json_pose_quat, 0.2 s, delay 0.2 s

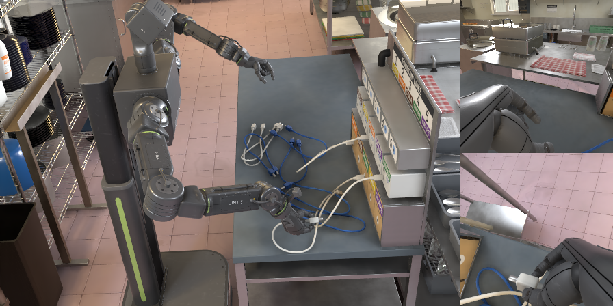R 536 -354 100, 63 65 -42, 12 -62 -78, 4, tips 13 28 104, 13 51 105, 5 38 53, -8 35 47, -18 35 43. L 446 354 228, 42 -49 -76, -77 -64 0, 17, tips 13 -19 104, 13 -60 105, 5 -37 62, -8 -34 56, -18 -33 50. Base. Camera 410 -1585 1178, -6 83 -55, 100 2 -9
{"right": {"position": [0.536, -0.354, 0.100], "rotation": [0.425, -0.838, 0.098, -0.328], "gripper": 0.004, "thumb": [0.013, 0.028, 0.104], "index": [0.013, 0.051, 0.105], "middle": [0.005, 0.038, 0.053], "ring": [-0.008, 0.035, 0.047], "little": [-0.018, 0.035, 0.043]}, "left": {"position": [0.446, 0.354, 0.228], "rotation": [0.145, 0.851, -0.396, 0.313], "gripper": 0.017, "thumb": [0.013, -0.019, 0.104], "index": [0.013, -0.060, 0.105], "middle": [0.005, -0.037, 0.062], "ring": [-0.008, -0.034, 0.056], "little": [-0.018, -0.033, 0.050]}, "base": [0.000, 0.000, 0.000]}

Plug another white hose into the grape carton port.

{"right": {"position": [0.628, -0.338, 0.062], "rotation": [0.429, -0.813, 0.172, -0.354], "gripper": 0.000, "thumb": [0.017, 0.054, 0.092], "index": [0.018, 0.026, 0.093]}, "left": {"position": [0.446, 0.355, 0.228], "index": [0.013, -0.059, 0.105], "little": [-0.018, -0.033, 0.051]}}
